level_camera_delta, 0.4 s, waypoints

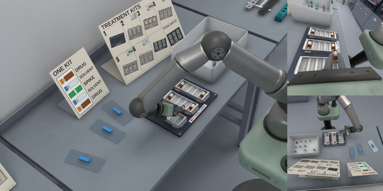R 67 1226 1095, 66 58 48, 73 -34 -60, 15. Camera 1312, -4 72 69, 100 6 0

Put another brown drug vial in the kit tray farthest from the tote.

R495525483500499500496
